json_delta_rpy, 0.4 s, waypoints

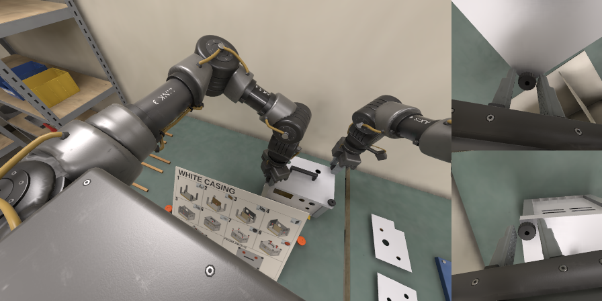R 658 -157 156, 0 0 -100, -97 -25 0, 32. L 480 52 156, 0 0 -100, -70 -71 0, 32. Base. Camera 116 37 733, 54 31 -78, 49 -87 0

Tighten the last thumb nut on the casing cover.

{"right": {"position": {"x": -0.2, "y": -0.8, "z": 0.0}, "rotation": {"roll": 0.0, "pitch": 0.1, "yaw": 57.9}}, "left": {"position": {"x": 0.0, "y": 0.2, "z": -0.5}, "rotation": {"roll": -0.1, "pitch": -0.3, "yaw": 57.9}}}
